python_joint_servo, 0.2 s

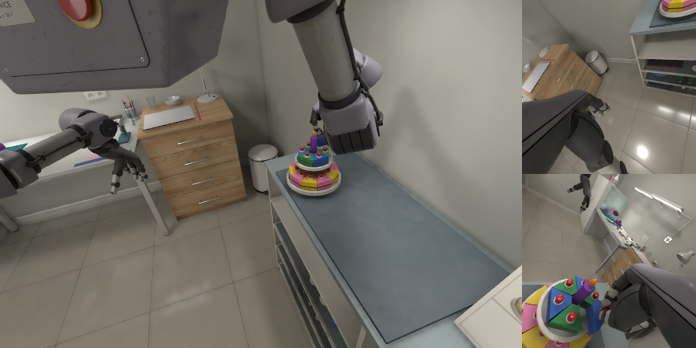R joints 14 18 92 57 -94 -72, 477 -269 201, 3 5 -100, 19 98 5, 5, tips 16 36 125, 21 56 126, 5 56 125, -12 43 56, -28 40 50. L joints -46 13 135 6 -72 6, 167 305 173, -33 4 -94, -94 5 34, 96, tips 15 12 123, 26 -105 124, 5 -106 125, -16 -106 122, -40 -102 103. Torso joints 679. Base. Camera -325 -279 604, 78 24 -58, 22 -97 -11
right.servo_j([0.247, 0.313, 1.602, 0.995, -1.641, -1.248])
right.gripper.move(0.005)
right.move_thumb(0.016, 0.036, 0.125)
right.move_index(0.021, 0.056, 0.126)
right.move_middle(0.005, 0.056, 0.125)
right.move_ring(-0.012, 0.043, 0.056)
right.move_little(-0.028, 0.040, 0.050)
left.servo_j([-0.801, 0.220, 2.362, 0.099, -1.250, 0.100])
left.gripper.move(0.096)
left.move_thumb(0.015, 0.012, 0.123)
left.move_index(0.026, -0.105, 0.124)
left.move_middle(0.005, -0.106, 0.125)
left.move_ring(-0.016, -0.106, 0.122)
left.move_little(-0.040, -0.102, 0.103)
torso.move(0.679)
base.move(0.000, 0.000, 0.000)

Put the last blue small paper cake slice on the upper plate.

right.servo_j([0.242, 0.309, 1.605, 0.996, -1.652, -1.266])
right.gripper.move(0.000)
right.move_thumb(0.018, 0.048, 0.121)
right.move_index(0.020, 0.049, 0.123)
right.move_middle(0.005, 0.052, 0.123)
right.move_ring(-0.012, 0.042, 0.056)
left.servo_j([-0.801, 0.221, 2.362, 0.100, -1.250, 0.101])
